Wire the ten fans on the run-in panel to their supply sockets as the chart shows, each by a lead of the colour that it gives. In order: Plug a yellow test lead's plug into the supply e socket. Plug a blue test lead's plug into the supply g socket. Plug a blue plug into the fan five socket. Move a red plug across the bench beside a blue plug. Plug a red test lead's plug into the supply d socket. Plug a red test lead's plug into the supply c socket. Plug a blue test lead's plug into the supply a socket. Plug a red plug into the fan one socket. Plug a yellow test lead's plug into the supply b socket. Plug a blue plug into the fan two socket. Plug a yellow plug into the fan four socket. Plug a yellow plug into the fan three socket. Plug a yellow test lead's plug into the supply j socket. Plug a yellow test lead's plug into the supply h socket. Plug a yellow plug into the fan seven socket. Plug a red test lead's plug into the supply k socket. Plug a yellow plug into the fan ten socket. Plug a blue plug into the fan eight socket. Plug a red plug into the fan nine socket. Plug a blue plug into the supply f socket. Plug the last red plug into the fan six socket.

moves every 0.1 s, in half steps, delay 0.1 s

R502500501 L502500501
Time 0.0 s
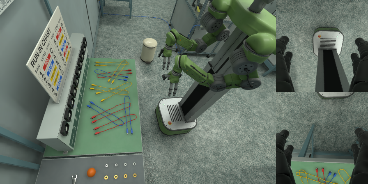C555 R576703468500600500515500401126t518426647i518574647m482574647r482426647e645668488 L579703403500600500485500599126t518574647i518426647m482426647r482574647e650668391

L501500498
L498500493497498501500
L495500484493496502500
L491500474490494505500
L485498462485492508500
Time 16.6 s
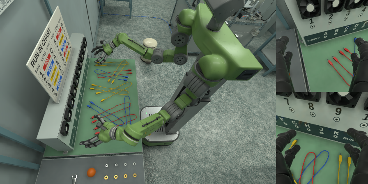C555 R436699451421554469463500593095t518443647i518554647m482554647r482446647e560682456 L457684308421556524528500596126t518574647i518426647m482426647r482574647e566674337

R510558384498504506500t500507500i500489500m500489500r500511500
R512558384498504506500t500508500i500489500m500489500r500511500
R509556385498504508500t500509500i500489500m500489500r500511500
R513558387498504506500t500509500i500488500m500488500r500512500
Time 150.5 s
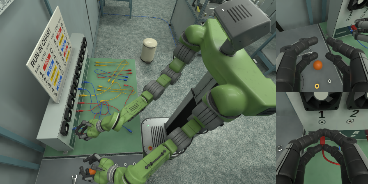C555 R439696309421561495494500600000t518498646i518506647m482509647r482494646e541666367 L459683268421556523528500596015t518516646i518484647m482484647r482516646e568673297

R464494501
R480498502
R489498501
R491494501500498500500
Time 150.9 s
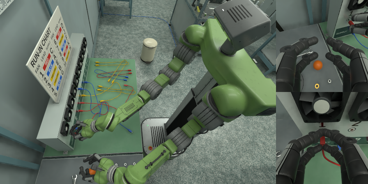C555 R432696308421561496494500600000t518498646i518506647m482509647r482494646e537663365 L459683268421556523528500596015t518516646i518484647m482484647r482516646e568673297

hold
hold
hold
hold
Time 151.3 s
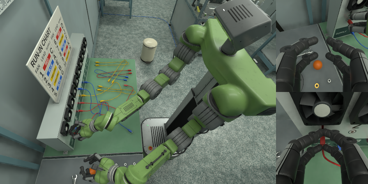C555 R432696308422562495494499600000t518498646i518506647m482509647r482494646e536662365 L459683268421556523528500596015t518516646i518484647m482484647r482516646e568673297

hold
hold
R491498501
R483496501
R477496501
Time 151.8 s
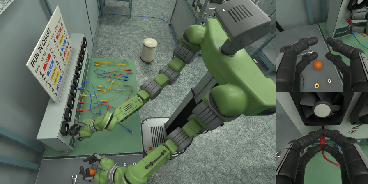C555 R431696308422562495494499600000t518498646i518506647m482509647r482494646e536662365 L459683268421556523528500596015t518516646i518484647m482484647r482516646e568673297

R472496502
R477498501
R480498502t500533475
R489498503
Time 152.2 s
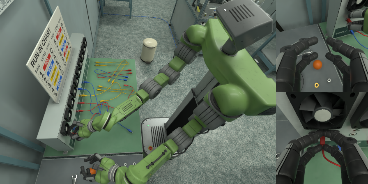C555 R430696308422562496494499600000t518498646i518506647m482509647r482494646e533659364 L460682268420556523528500596015t518516646i518484647m482484647r482516646e568673297

R499498504
R503498503r500544463
R503498503
R503498503
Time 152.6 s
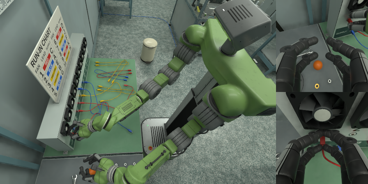C555 R430696308422562495494499600000t518498646i518506647m482509647r482494646e535661365 L459683268421556523528499596015t518516646i518484647m482484647r482516646e568673297

hold
hold
hold
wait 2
R505498504
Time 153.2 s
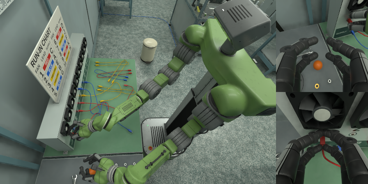C555 R430696308421562495493500600000t518498646i518506647m482509647r482494646e535661365 L459683268421556523528500596015t518516646i518484647m482484647r482516646e568673297

R505496504
hold
hold
hold
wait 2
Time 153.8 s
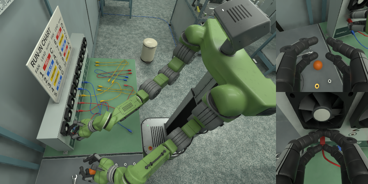C555 R430696308421562495493500600000t518498646i518506647m482509647r482494646e535662365 L459683268421556523528500596015t518516646i518484647m482484647r482516646e568673297

Rt500530478i500456464m500458467r500541467
Rt500516489i500472481m500473483r500526483
Rt500496498i500497496m500496496r500502497
Rt500488500i500509499m500507500r500491500
Rt500489501m500508500r500490500
Rm500509501r500490501
Ri500504501m500504501r500496501
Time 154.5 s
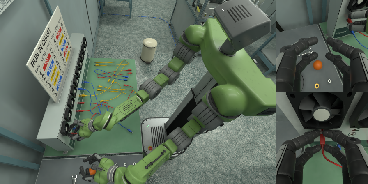C555 R430695308421562495493500600011t518486646i518513646m482514646r482486646e535662365 L459683268421556523528500596015t518516646i518484647m482484647r482516646e568673297

Rm500501500
R511490504m500499500
R534474507m500499500r500501500
R554454515499500504500
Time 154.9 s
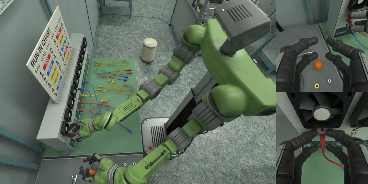C555 R432694308421562495493500600015t518484647i518515647m482516646r482484647e537663366 L459683268421556523528499596015t518516646i518484647m482484647r482516646e568673297

R559434532499502508500
R557440546499502510500
R554472553499500510500
R544500546501500509500
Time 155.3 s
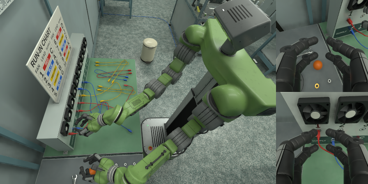C555 R442683314418558495494500600015t518484647i518515647m482516646r482484647e545667371 L459683268421556523528500596015t518516646i518484647m482484647r482516646e568673297

R523504526
hold
R502500501
hold
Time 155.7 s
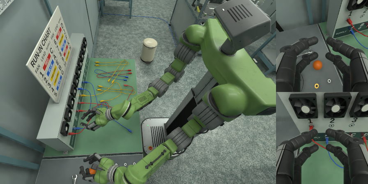C555 R447684320416554495493500600015t518484647i518515647m482516646r482484647e551673376 L459683268421556523528500596015t518516646i518484647m482484647r482516646e568673297

B500496500
B500485500
B500470500
B501461500
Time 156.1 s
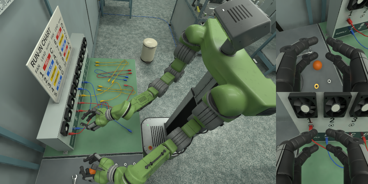C555 R447684322416554495494499600015t518484647i518515647m482516646r482484647e550673383 L459684270421556524528499596015t518516646i518484647m482484647r482516646e568673303

B501463500
R501498509498500499500 B500476500
hold
hold
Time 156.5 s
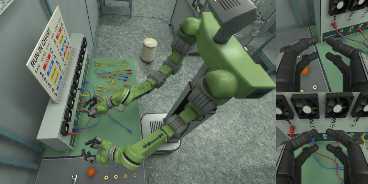C555 R446683340417555494494501600015t518484647i518515647m482516646r482484647e549673393 L458682288421557522528501596015t518516646i518484647m482484647r482516646e567673314

hold
hold
hold
hold
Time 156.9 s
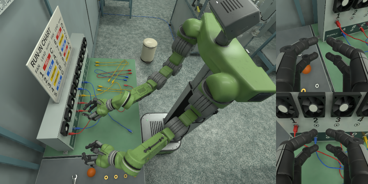C555 R447684333416555495494499600015t518484647i518515647m482516646r482484647e549673393 L458684282421556523528499596015t518516646i518484647m482484647r482516646e567673313

hold
hold
hold
hold
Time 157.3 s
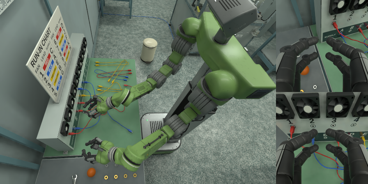C555 R446684336416555495494500600015t518484647i518515647m482516646r482484647e549673393 L458683285421556523528500596015t518516646i518484647m482484647r482516646e567673313

R503514528
R505530563
R508546593500502500500
R508554606
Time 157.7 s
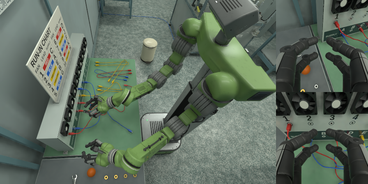C555 R447688343416555495494500600015t518484647i518515647m482516646r482484647e553678400 L458683284421556523528499596015t518516646i518484647m482484647r482516646e567673313

R509560610500504500500
R509562610500506500500
R509562610500508500500
R508562612500508500500
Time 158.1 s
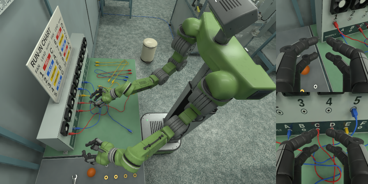C555 R448699364416555496496500600015t518484647i518515647m482516646r482484647e560685411 L458683285421556523528500596015t518516646i518484647m482484647r482516646e567673313

R508560612500510500500
R508560612502510501500
R509560610502508501500
R509558604502508501500
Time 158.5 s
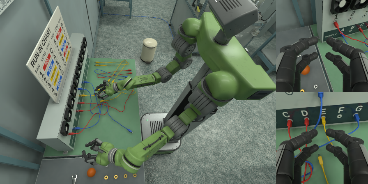C555 R450714390417555502502500600015t518484647i518515647m482516646r482484647e572692424 L458683284421556523528500596015t518516646i518484647m482484647r482516646e567673313

R508548587
R506536565499504502500
R505518537
hold
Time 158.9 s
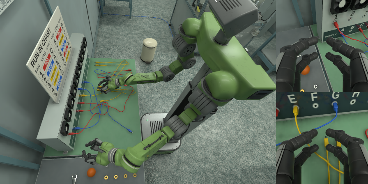C555 R451723405416555505505500600015t518484647i518515647m482516646r482484647e576694427 L458683284421556523528500596015t518516646i518484647m482484647r482516646e567673313

hold
hold
hold
R500500500
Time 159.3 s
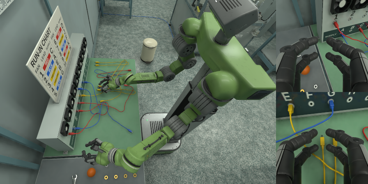C555 R451724407416555505506500600015t518484647i518515647m482516646r482484647e577694427 L458683284421556523528500596015t518516646i518484647m482484647r482516646e567673313

hold
hold
hold
R495512503501498498500
R491526503501496496500
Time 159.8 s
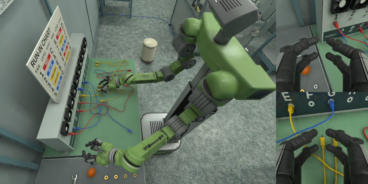C555 R451724407416555505506500600015t518484647i518515647m482516646r482484647e576695427 L458683284421556523528500596015t518516646i518484647m482484647r482516646e567673313

R488534505499496496500
R490530505499496497500
R494518504
R499504502500498500500
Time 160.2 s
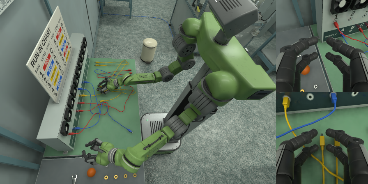C555 R448730407418557502503500600015t518484647i518515647m482516646r482485647e574695427 L458683284421556523528500596015t518516646i518484647m482484647r482516646e567673313

hold
Rt500503500i500497500m500498500r500502500
Rt500505500i500495500m500495500r500505500
Rt500505500i500495500
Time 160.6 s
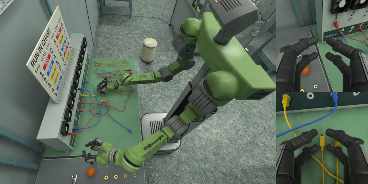C555 R448730407418557502502500600014t518485647i518515647m482516646r482485646e574695427 L458683284421556523528500596015t518516646i518484647m482484647r482516646e567673313

Rt500505500i500495500m500495500r500505500
Rt500505500i500495500m500495500r500506500
Rt500505500i500495500m500499500r500501500
Rt500505500i500495500
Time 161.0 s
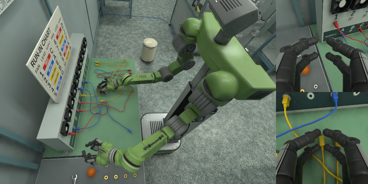C555 R448730407418557502502500600000t518492647i518508647m482511647r482488648e574695427 L458683284421556523528500596015t518516646i518484647m482484647r482516646e567673313

Rt500505500i500494500m500501499r500500499
Rt500506499i500493499
Rt500505498i500492497m500494498r500507498
Rt500509496i500487494m500488496r500512496
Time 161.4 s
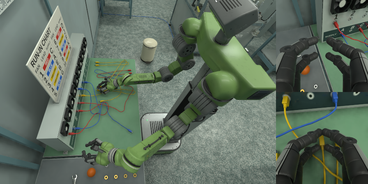C555 R448730407418557502502500600000t518495648i518507649m482512646r482488647e574695427 L458683284421556523528500596015t518516646i518484647m482484647r482516646e567673313

R503502503t500508496i500488494m500489497r500511496
Rt500508496i500488494m500491497r500510497
R503498503t500509495i500486493m500490496r500511496
R504476499t500510495i500485493m500489495r500512495
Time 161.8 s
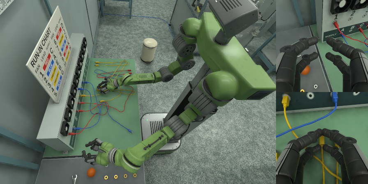C555 R448730407418557502502500600000t518495647i518506648m482508646r482491647e574695427 L458683284421556523528500596015t518516646i518484647m482484647r482516646e567673313

R509448490t500511495i500484492m500487495r500513494
R513424466496498501500t500512494i500483491m500486493r500514493
R517418440491498501500t500513494i500481491m500485493r500515493
R516418419487496500500t500514493i500480490m500484492r500517492
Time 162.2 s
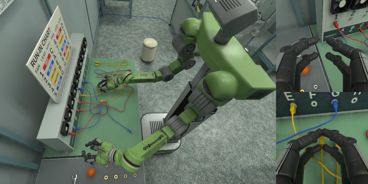C555 R450719403418557500502502600000t518495647i518506648m482508646r482492646e574692426 L458683285421556523528500596015t518516646i518484647m482484647r482516646e567673313

R512430405487496500500i500479489m500483492r500518492
R504444396485496500500t500515492i500478487m500482490r500519490
R496456389485496500500t500516492i500476487m500480490r500520490
R486468386485494500500t500517491i500475486m500479489r500521489
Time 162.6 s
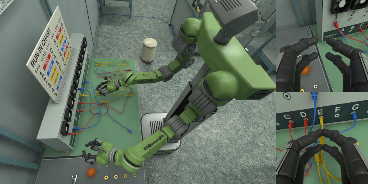C555 R452706382418556493499511599000t518496647i518506647m482508646r482492646e568689420 L458683284421556523528500596015t518516646i518484647m482484647r482516646e567673313

R478478386485494500500t500518490i500474485m500478488r500522488
R464490390488496498500i500473484m500477487r500523487
R454500395488496498500t500519489i500472483m500476486r500524486
R448512401490496499500t500520488i500471482m500474485r500525485
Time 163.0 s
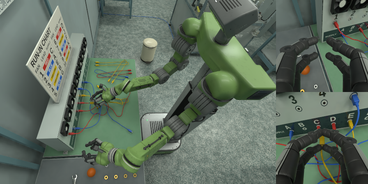C555 R445702358418556486497520598000t518496647i518506647m482508646r482492646e556684409 L458683284421556523528500596015t518516646i518484647m482484647r482516646e567673313

R452526413491496501500t500521488i500470481m500473484r500527484
R465546445494496500500i500469480m500472483r500528483
R483562476496498501500t500522487i500468479m500471482r500529482
R493564496t500523486i500467478m500470481r500530481
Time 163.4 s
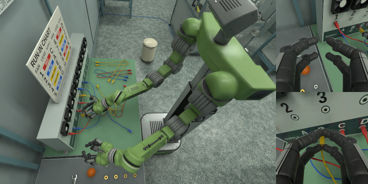C555 R436708342419556482495524597000t518496647i518506647m482508646r482492646e548682401 L458683284421556523528500596015t518516646i518484647m482484647r482516646e567673313

R499556502i500466477m500469481r500531481
R501534504t500524485i500465476m500468479r500532479
Rt500525485i500464475m500467479r500533479
Rt500526484i500463474m500466478r500534478
